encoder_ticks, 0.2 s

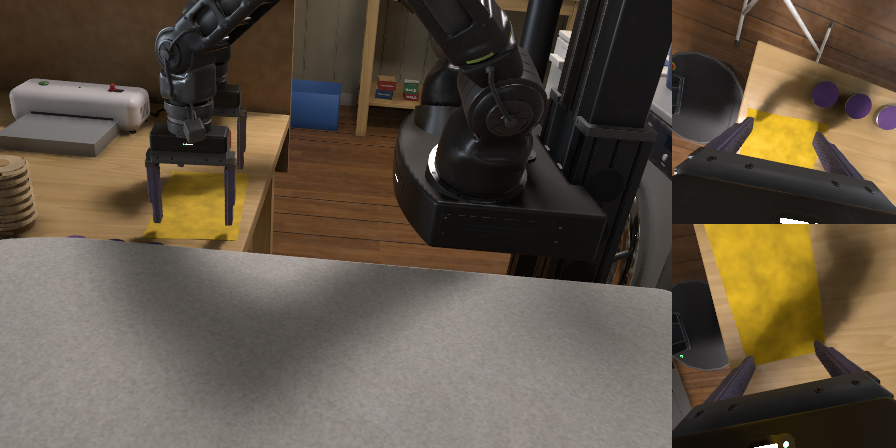R joints -9 48 16 92 -38 56 -50, 528 -19 35, 0 0 -100, 99 10 0, 100. L joints 6 31 8 106 -33 48 -60, 506 203 35, 0 0 -100, 99 11 0, 100. Torso joints 486. Camera 275 1064 509, 0 -88 -48, -100 -5 7
1946,2589,2229,3092,1619,2684,1480,100,2116,2404,2139,3254,1670,2598,1371,100,486

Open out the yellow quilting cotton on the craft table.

1945,2607,2221,3090,1611,2666,1486,100,2115,2423,2129,3253,1656,2582,1380,100,486
